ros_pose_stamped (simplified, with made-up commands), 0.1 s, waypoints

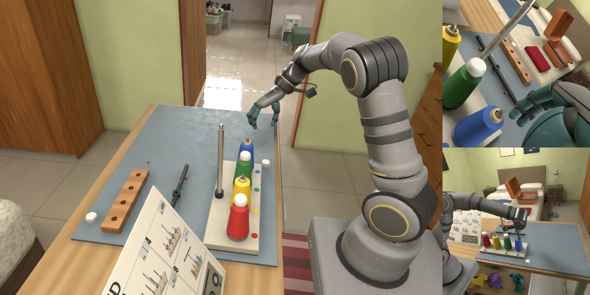R 311 -343 203, 0 0 -100, 94 34 0, 44, tips 12 11 105, 18 67 106, 4 68 105. Base. Camera 352 420 662, 9 -80 -59, -99 -13 3
pose: {position: {x: 0.3110, y: -0.3430, z: 0.2035}, orientation: {x: -0.574, y: -0.819, z: -0.001, w: 0.002}}
gripper: {position: 0.0438}
thumb: {thumb_x: 0.0124, thumb_y: 0.0112, thumb_z: 0.1046}
index: {index_x: 0.0180, index_y: 0.0675, index_z: 0.1057}
middle: {middle_x: 0.0039, middle_y: 0.0677, middle_z: 0.1051}
base: {forward: 0.0000, left: 0.0000, turn_left: 0.000}

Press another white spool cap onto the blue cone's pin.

pose: {position: {x: 0.2855, y: -0.4062, z: 0.1405}, orientation: {x: -0.650, y: -0.760, z: 0.000, w: -0.001}}
thumb: {thumb_x: 0.0125, thumb_y: 0.0109, thumb_z: 0.1046}
index: {index_x: 0.0180, index_y: 0.0674, index_z: 0.1058}
middle: {middle_x: 0.0030, middle_y: 0.0676, middle_z: 0.1059}
base: {forward: 0.0000, left: 0.0006, turn_left: 0.000}
